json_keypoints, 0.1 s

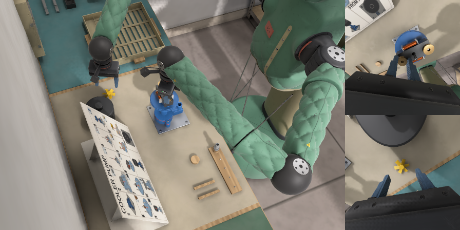R 871 -56 75, 0 0 -100, 92 -38 0, 68. L 687 160 191, 0 0 -100, -61 -79 0, 23. Base. Camera 986 878 1306, -22 -49 -85, -94 34 5
{"right": {"points": [870.7, -55.4, 195.1, 830.4, -39.0, 74.9, 911.6, -72.8, 75.3]}, "left": {"points": [686.8, 159.9, 310.6, 673.7, 142.5, 190.6, 700.4, 176.8, 190.6]}, "base": [0.0, 0.0, 0.000]}

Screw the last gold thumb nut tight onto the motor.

{"right": {"points": [870.8, -55.2, 194.6, 830.4, -38.8, 74.4, 911.7, -72.6, 74.7]}, "left": {"points": [686.8, 160.3, 310.0, 671.1, 153.6, 189.9, 703.5, 168.1, 190.1]}}
